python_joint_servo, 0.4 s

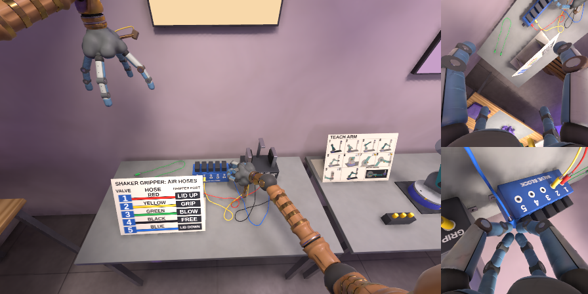R joints 58 24 -80 88 44 -34 -35, 807 -96 116, 71 50 -50, 29 45 85, 14, tips 0 -19 177, 17 0 177, 0 15 176, -14 0 176. L joints 46 106 -78 76 -77 105 -56, 765 336 658, 0 0 -100, 0 -100 0, 195, tips 0 110 179, 110 0 179, 0 -110 179, -110 0 179. Torso joints 514. Base. Camera 120 -2 962, 72 -3 -70, -4 -100 0
right.servo_j([1.016, 0.415, -1.404, 1.533, 0.767, -0.594, -0.618])
right.gripper.move(0.014)
right.move_thumb(0.000, -0.019, 0.177)
right.move_index(0.017, 0.000, 0.177)
right.move_middle(0.000, 0.015, 0.176)
right.move_ring(-0.014, 0.000, 0.176)
left.servo_j([0.804, 1.858, -1.361, 1.327, -1.336, 1.834, -0.985])
left.gripper.move(0.195)
left.move_thumb(0.000, 0.110, 0.179)
left.move_index(0.110, 0.000, 0.179)
left.move_middle(0.000, -0.110, 0.179)
left.move_ring(-0.110, 0.000, 0.179)
torso.move(0.514)
base.move(0.000, 0.000, 0.000)

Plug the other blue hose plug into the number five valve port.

right.servo_j([1.019, 0.416, -1.403, 1.539, 0.768, -0.600, -0.617])
right.move_thumb(0.000, -0.018, 0.177)
right.move_middle(0.000, 0.015, 0.177)
right.move_ring(-0.015, 0.000, 0.177)
